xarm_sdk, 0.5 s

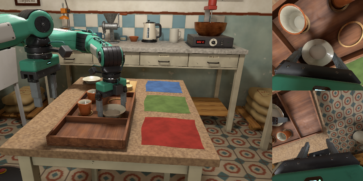R 593 -8 140, 0 0 -100, 18 -98 0, 60. L 689 209 27, 0 0 -100, 34 94 0, 103. Base. Camera 1058 -435 373, -37 87 -34, 92 39 1
right.set_servo_cartesian([592.7, -8.0, 140.3, -179.9, -0.2, 10.1])
right.set_gripper_position(465)
left.set_servo_cartesian([688.7, 208.8, 26.6, -180.0, 0.0, 159.9])
left.set_gripper_position(798)
base.move(0.0, 0.0, 0.0)

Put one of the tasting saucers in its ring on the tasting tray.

right.set_servo_cartesian([592.7, -8.2, 140.3, -179.9, -0.2, 10.1])
left.set_servo_cartesian([687.5, 208.6, 23.8, -180.0, -0.1, 159.9])
left.set_gripper_position(850)
